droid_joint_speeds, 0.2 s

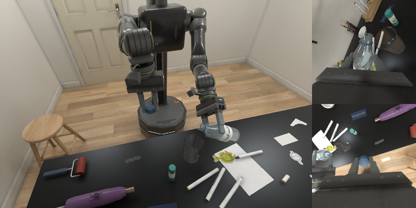R joints 87 17 24 18 -101 -160, 768 -225 251, 17 5 -98, -26 -96 -10, 30. L joints 61 -9 46 -11 -43 131, 841 -6 145, 87 -16 -46, -49 -35 -80, 58. Torso joints 599. Camera 1144 -276 594, -75 14 -65, 22 97 -4

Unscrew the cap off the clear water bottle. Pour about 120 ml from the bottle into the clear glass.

[-0.01, 0.00, 0.02, 0.00, -0.01, 0.00, 0.78, 0.16, 0.03, -0.60, -0.43, 0.48, 0.22, 0.53, 0.000]
